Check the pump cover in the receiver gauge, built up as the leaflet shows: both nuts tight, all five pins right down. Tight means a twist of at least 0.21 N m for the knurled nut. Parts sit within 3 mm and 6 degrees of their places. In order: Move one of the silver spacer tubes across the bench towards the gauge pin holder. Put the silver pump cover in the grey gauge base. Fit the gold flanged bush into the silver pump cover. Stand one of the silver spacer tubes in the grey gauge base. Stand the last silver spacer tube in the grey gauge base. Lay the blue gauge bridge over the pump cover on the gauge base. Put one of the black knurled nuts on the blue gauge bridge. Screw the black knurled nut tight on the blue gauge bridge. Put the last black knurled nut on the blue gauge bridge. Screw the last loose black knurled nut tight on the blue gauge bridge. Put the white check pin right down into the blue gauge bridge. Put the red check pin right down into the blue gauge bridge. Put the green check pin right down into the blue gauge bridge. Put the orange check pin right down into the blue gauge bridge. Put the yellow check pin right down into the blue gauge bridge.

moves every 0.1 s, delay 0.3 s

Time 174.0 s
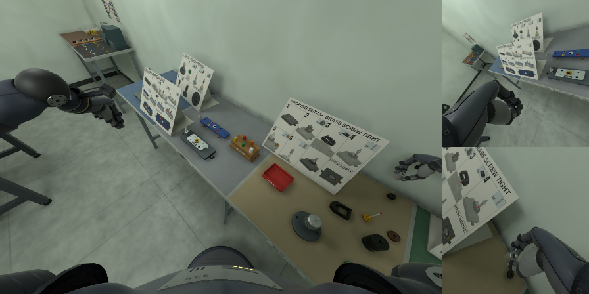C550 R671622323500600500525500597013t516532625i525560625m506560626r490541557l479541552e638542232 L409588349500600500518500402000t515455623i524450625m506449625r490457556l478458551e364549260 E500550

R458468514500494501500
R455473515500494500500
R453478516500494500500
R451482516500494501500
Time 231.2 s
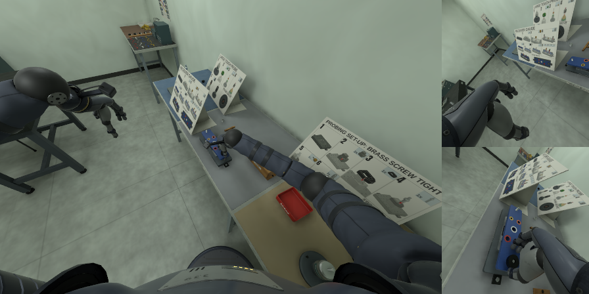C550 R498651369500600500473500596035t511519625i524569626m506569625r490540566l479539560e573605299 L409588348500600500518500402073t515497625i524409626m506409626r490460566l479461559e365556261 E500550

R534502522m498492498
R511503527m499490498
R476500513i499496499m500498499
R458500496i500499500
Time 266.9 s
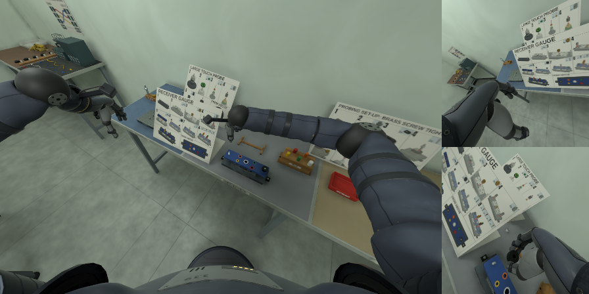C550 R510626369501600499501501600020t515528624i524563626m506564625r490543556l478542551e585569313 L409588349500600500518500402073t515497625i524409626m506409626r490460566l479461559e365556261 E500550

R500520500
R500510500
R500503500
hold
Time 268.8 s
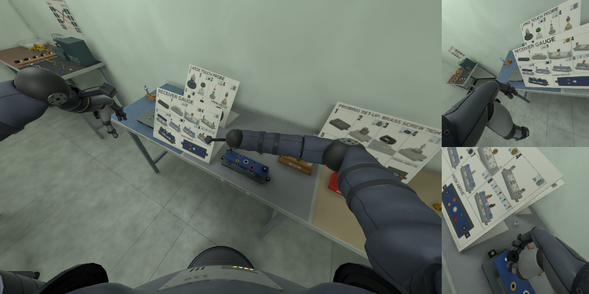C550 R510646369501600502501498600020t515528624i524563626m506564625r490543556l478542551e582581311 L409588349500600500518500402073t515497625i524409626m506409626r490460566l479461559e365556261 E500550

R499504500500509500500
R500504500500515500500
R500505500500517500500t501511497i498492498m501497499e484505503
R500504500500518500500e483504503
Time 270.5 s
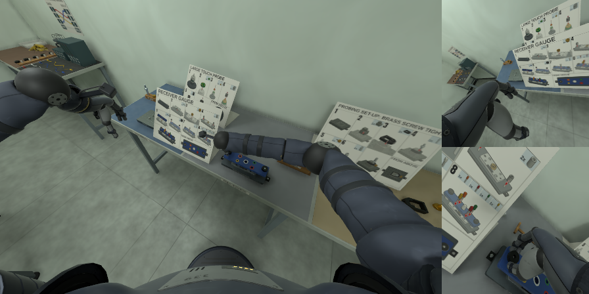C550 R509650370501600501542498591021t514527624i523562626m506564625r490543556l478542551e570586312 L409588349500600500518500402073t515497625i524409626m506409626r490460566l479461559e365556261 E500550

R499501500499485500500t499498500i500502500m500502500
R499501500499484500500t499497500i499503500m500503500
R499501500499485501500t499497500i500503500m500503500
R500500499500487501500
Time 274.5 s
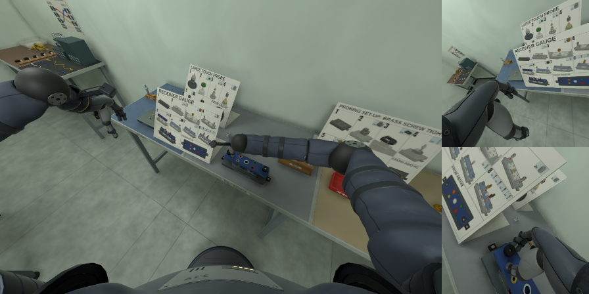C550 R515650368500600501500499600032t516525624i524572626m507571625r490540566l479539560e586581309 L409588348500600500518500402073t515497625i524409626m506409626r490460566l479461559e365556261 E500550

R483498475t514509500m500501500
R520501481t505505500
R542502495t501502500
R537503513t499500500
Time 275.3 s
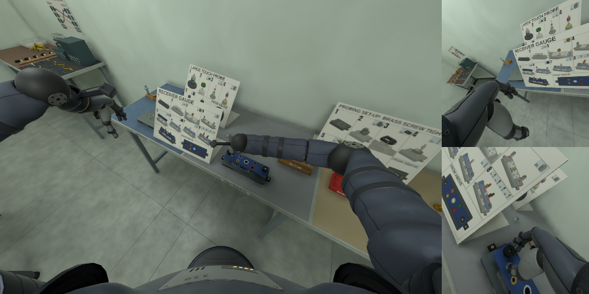C550 R515651369500600500500500600031t516525624i524571625m507570626r490540566l479539560e585582309 L409588349500600500518500402073t515497625i524409626m506409626r490460566l479461559e365556261 E500550

R482499475t515510501
R521501481
R544501495t501501500e537495489
R539502512e523493494
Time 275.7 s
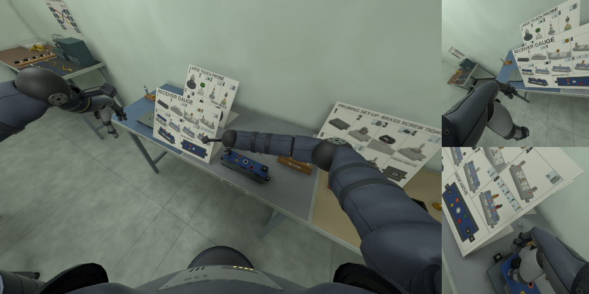C550 R504651369501600500500500600032t513522624i524569625m506569625r490540566l479539560e577583312 L409588348500600500518500402073t515497625i524409626m506409626r490460566l479461559e365556261 E500550

R515502521t499499500m499494498e499496502
R480499518m500499500e475500509 L501500500
R458500506e465503510 L497502501
R463499487
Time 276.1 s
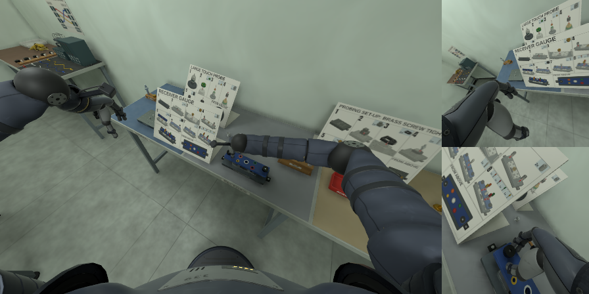C550 R515651369500600501500499600031t516525624i524571626m507570626r490540566l479539560e585581309 L409588348500600500518500402073t515497625i524409626m506409626r490460566l479461559e365556261 E500550

R480498475t512510500 L497501500
R498500481
R503500492t500501500
hold
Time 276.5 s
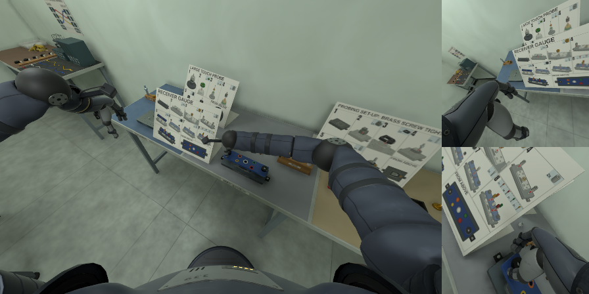C550 R504651369501600500500500600032t514522625i524569625m507569626r490540566l479539560e577583312 L410588349501600500518500402073t515497625i524409626m506409626r490460566l479461559e366556261 E500550

Rm499499499
R504501500
R524501499m499498499
R544500501e535493490
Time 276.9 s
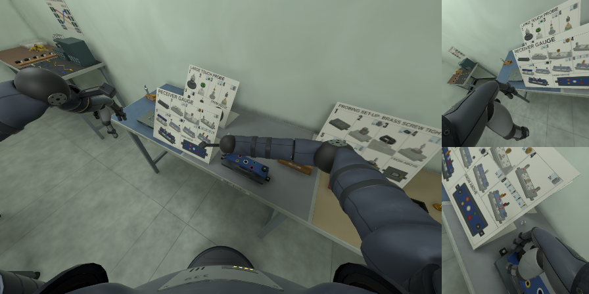C550 R503651366500600501500499600030t515524624i524569625m507571626r490540566l479539560e576583312 L409588349500600500518500402073t515497625i524409626m506409626r490460566l479461559e364556261 E500550

R541501514m498493498e523492495
R517501522499501500500m499492498 L505498499
R480498519m500499500
R457498508
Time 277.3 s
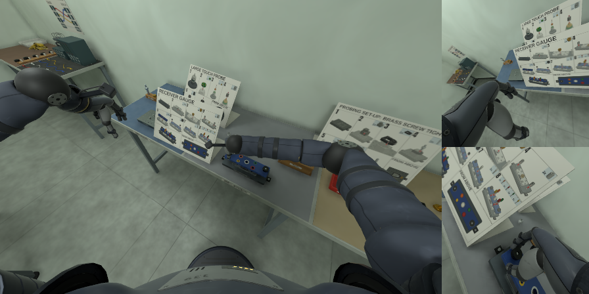C550 R515651367501600501500499600034t515524624i525574626m506571626r490540566l479539560e587581309 L410588348501600500518500402073t515497625i524409626m506409626r490460566l479461559e366556261 E500550

R470499495m500502501 L495502500
R495498490t513509500e504498499
R510500493 L500500499
R508500496t501502500 L504499500
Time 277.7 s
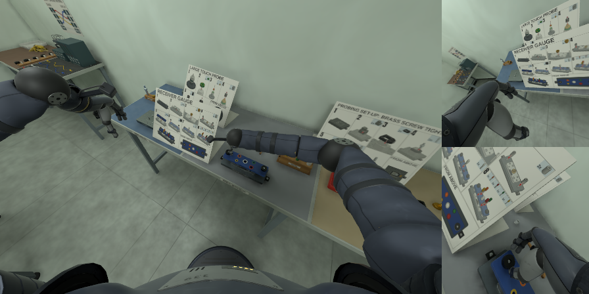C550 R506651372500600499500501600038t507516625i524569625m506568625r490540566l479539560e576582312 L409587349500600500518500402073t515497625i524409626m506409626r490460566l479461559e365556261 E500550

L503499500
Rt499500500
Rt499500500
Rt499500500
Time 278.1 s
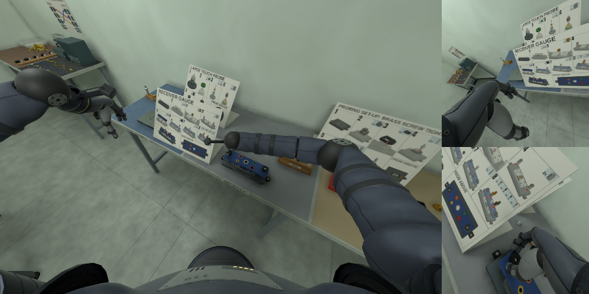C550 R508651370500600500501500600030t516525624i524569625m506569626r490540566l479539560e579582312 L409588348500600500518500402073t515497625i524409626m506409626r490460566l479461559e365556261 E500550

hold
hold
hold
R492500492t500501500
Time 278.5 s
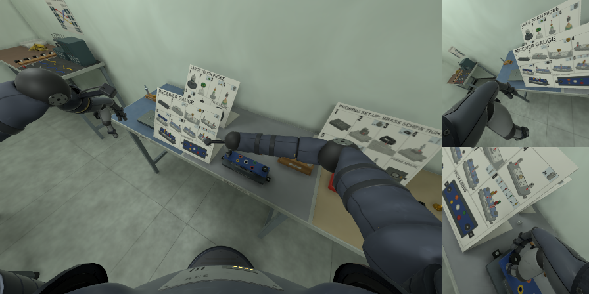C550 R508651370500600500501500600030t515524625i524569625m506569626r490540566l479539560e580582311 L410588349501600500518500402073t515497625i524409626m506409626r490460566l479461559e365556261 E500550

R488501486
R511501488
R537501495m500496499
R536502510m500492498e523494494
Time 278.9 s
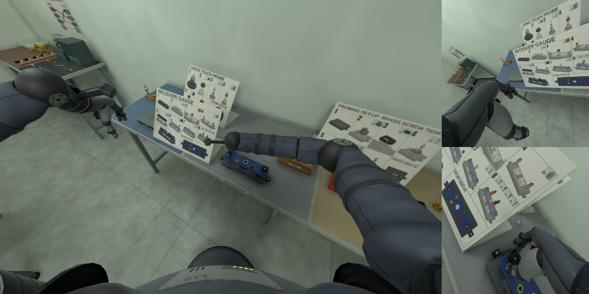C550 R507651369500600500501500600030t515524625i524569625m506569626r490540566l479539560e579582312 L409588349500600500518500402073t515497625i524409626m506409626r490460566l479461559e365556261 E500550

R515502522m500495498e498495503
R480499520m500499500e474499510
R457499507e463503511
R463500487m500501500e479506504
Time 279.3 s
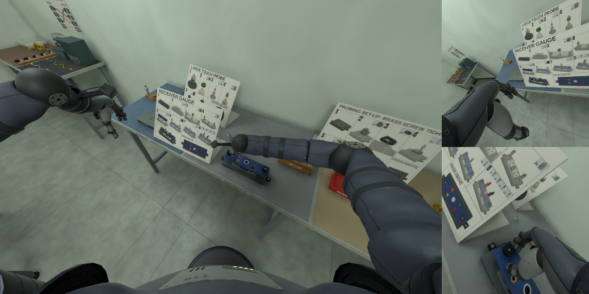C550 R516651368500600500500500600031t515525625i524571626m506570626r490540566l479539560e587581309 L410588348501600500518500402073t515497625i524409626m506409626r490460566l479461559e365556261 E500550

R484499474t513509500e502504498
R522501479t504505499e527499492
R545500493t501501500e538495488
R541502512m499492499e523495493
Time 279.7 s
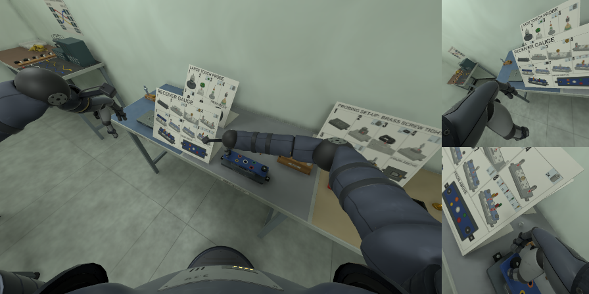C550 R504651371500600500500500600033t512521625i524569625m506569625r490540566l479539560e576582312 L409588348500600500518500402073t515497625i524409626m506409626r490460566l479461559e365556261 E500550

R516502523t499499500m499493499e498497502
R479499519m500499500e476500509 L500500500
R458499506e466503510 L496501501
R476500492
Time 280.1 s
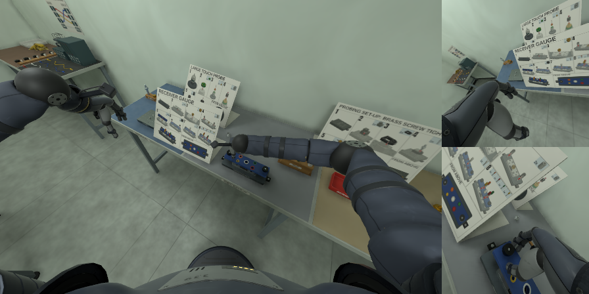C550 R516652368500600500500500600031t516525624i524571626m506570625r490540566l479539560e586581309 L409588349500600500518500402073t515497625i524409626m506409626r490460566l479461559e365556261 E500550

R502498486t511508500
R516500489
Rt501501500 L504499499
hold
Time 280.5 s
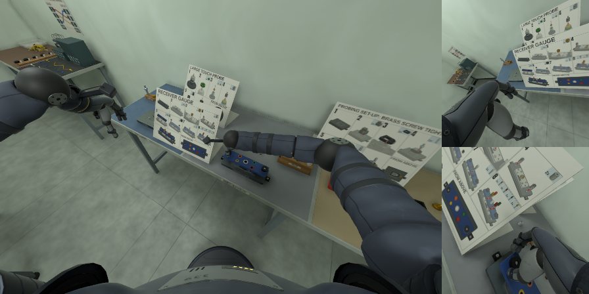C550 R507651371500600500500500600034t512520624i524569625m506569625r490540566l479539560e578582312 L410588349501600500518500402073t515497625i524409626m506409626r490460566l479461559e365556261 E500550

hold
hold
R500500499
hold
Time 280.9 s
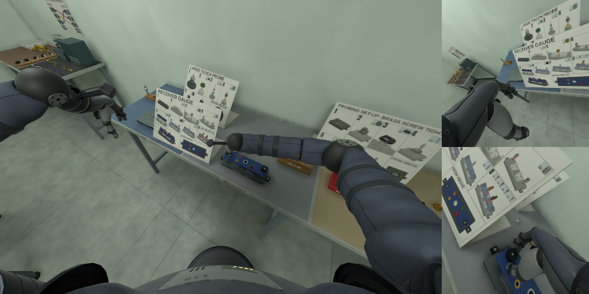C550 R510651369500600500501500600030t516525624i524570625m506569625r490540566l479539560e581582311 L409588349500600500518500402073t515497625i524409626m506409626r490460566l479461559e364556261 E500550

hold
hold
hold
R499500501
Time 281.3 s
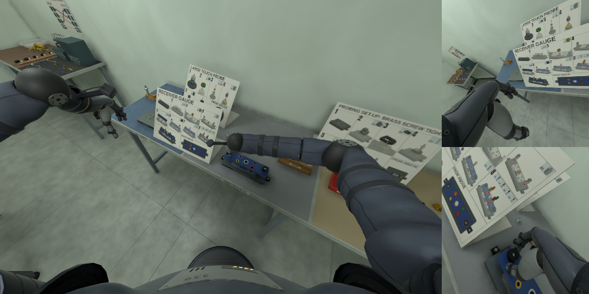C550 R510651368500600500501500600030t516524624i524570625m506569625r490540566l479539560e582582311 L409588349500600500518500402073t515497625i524409626m506409626r490460566l479461559e365556261 E500550

R499499502t499503500i501500500m500496500
Rt499504500i500501500m500495500
Rt500504500i500501500m500495500
Rt500504500m500499500
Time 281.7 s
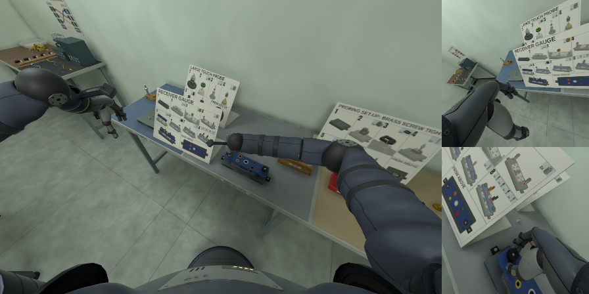C550 R510651369500600500501500600030t515524624i524569625m506569625r490540566l479539560e582582311 L409588348500600500518500402073t515497625i524409626m506409626r490460566l479461559e365556261 E500550

Rt501504499i500497500m500497499
Rt501513496i499493498m500493497r500500497l500500498
Rt502518494i499490498m499490496
R500500500t502518494m499490496r500500497l501500497
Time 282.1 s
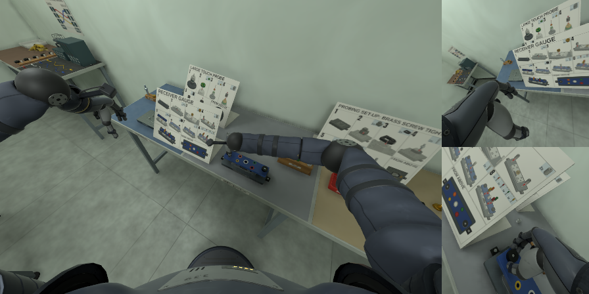C550 R510651369500600500501500600026t515528625i524570625m506566626r490540566l479539560e581582311 L409588348500600500518500402073t515497625i524409626m506409626r490460566l479461559e365556261 E500550

Rt502520493i499491498m499489495r500500497
Rt502521493l501500498
Rt502522492i498490497m500489495r500500497l500500498
R499499500500501500500m500489496l500500498
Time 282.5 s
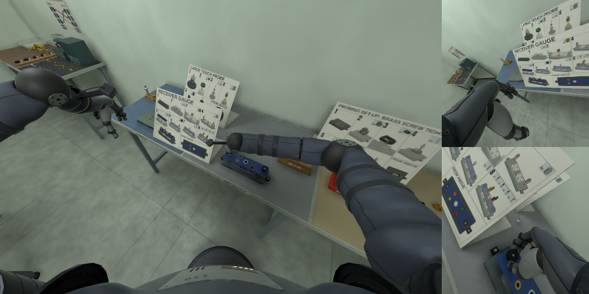C550 R510651369500600500501500600021t515530624i524567625m506564625r490540562l479539557e581582311 L409588349500600500518500402073t515497625i524409626m506409626r490460566l479461559e365556261 E500550

R499499501500508500500t503524492i498489497r500501497l500500498
R499499501500516500500t503525490m500488495r500501497l500501498
R500499501500519500500t504527489i499488496m500487494l500501498
R500499501500520500500t506530488i499487496m500486494r500501498l500501498e485503503
R500499501500520500500
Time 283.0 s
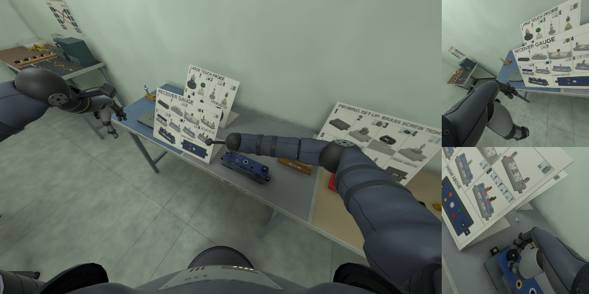C550 R510651369500600500508500600020t513530624i523566625m506564625r490540559l479540554e580582311 L409588349500600500518500402073t515497625i524409626m506409626r490460566l479461559e365556261 E500550

R500499501500520500500r500501499l500501499
R500499501500517500500t508530487r500501499
R500500502500513500500
R500500501500511500500
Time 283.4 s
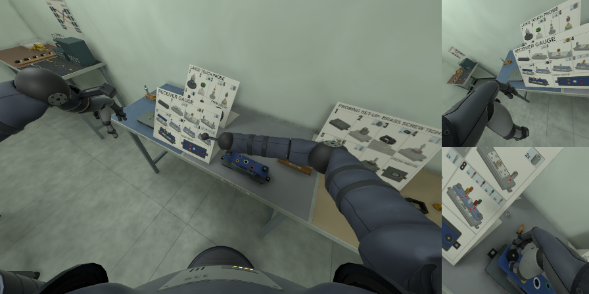C550 R510651369500600500540500592019t511530623i525565625m506564625r490542557l478541551e572585312 L409588349500600500518500402073t515497625i524409626m506409626r490460566l479461559e365556261 E500550

R501499501500511500500t510530487i497488496m499485493r499501500
R501499502500511500500
R501500502500510499500t511530488
R501499501500508499500
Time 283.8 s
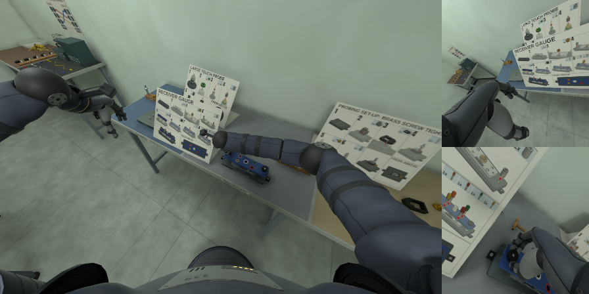C550 R510651369500600500553500585019t510531623i525565625m506564625r490542556l478541551e569586312 L409588349500600500518500402073t515497625i524409626m506409626r490460566l479461559e365556261 E500550

R501499501500506500500
R501500501500505500500t512530487m500486494e497497501
R501500501500504500500
R501499501500504500500
